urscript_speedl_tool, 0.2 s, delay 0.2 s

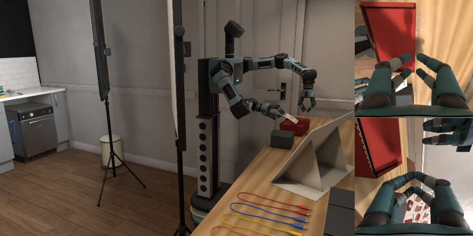R 650 432 1672, 81 20 -55, 16 -98 -12, 0, tips 19 -4 130, 19 8 130, -19 7 130, -19 -4 130. L 810 413 1685, 0 100 0, 80 0 -59, 9, tips 19 13 131, 19 -13 131, -19 -13 131, -19 13 131. Base. Camera 1392, -1 25 97, 100 4 0

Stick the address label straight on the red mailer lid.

speedl(in_tool([0.139, 0.003, 0.034, 0.21, -0.07, 0.02]), a=5) # right
rq_move(254) # right
set_thumb([0.000, 0.000, 0.000]) # right
set_index([0.000, 0.000, 0.000]) # right
set_middle([0.000, 0.000, 0.000]) # right
set_ring([0.000, 0.000, 0.000]) # right
speedl(in_tool([0.000, 0.000, 0.000, 0.00, 0.00, 0.00]), a=5) # left
rq_move(234) # left
set_thumb([0.000, 0.000, 0.000]) # left
set_index([0.000, 0.000, 0.000]) # left
set_middle([0.000, 0.000, 0.000]) # left
set_ring([0.000, 0.000, 0.000]) # left
set_base([0.000, 0.000, 0.00])
